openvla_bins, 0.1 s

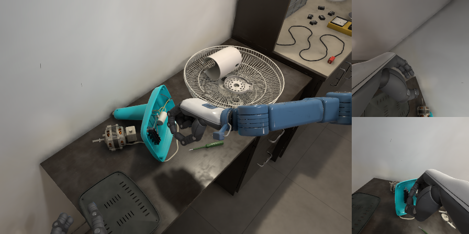R -6 58 904, -53 59 61, -54 -79 30, 0, tips 24 54 154, 27 75 157, 9 62 101, -14 58 90, -30 56 81. L -237 244 676, -24 -63 73, 91 -42 -6, 49, tips 22 -31 177, 33 -102 178, 9 -102 178, -14 -57 94, -30 -56 85. Camera 1636, 2 -66 -75

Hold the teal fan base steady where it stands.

129 125 134 126 136 139 0 128 128 128 128 128 128 128 128 128 128 128 128 128 128 128 139 127 139 128 128 128 93 128 128 128 128 128 128 128 128 128 128 128 128 128 128 128
